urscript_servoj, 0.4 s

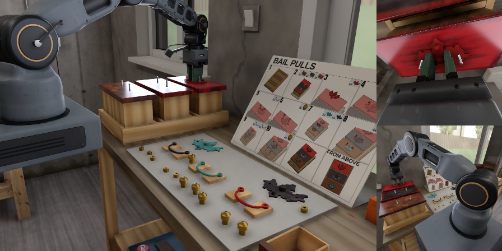R joints -14 60 54 0 66 21, 651 151 164, 0 0 -100, 12 99 0, 22. Torso joints 581. Base. Camera -81 -795 376, 56 76 -32, 80 -60 0
servoj([-0.2505, 1.0389, 0.9427, -0.0039, 1.1603, 0.3682])
rq_move(195)
set_torso([0.581])
set_base([0.000, 0.000, 0.0000])

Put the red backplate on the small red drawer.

servoj([-0.2533, 1.0362, 0.9374, -0.0035, 1.1688, 0.3709])
rq_move(185)
set_base([0.000, 0.000, 0.0002])
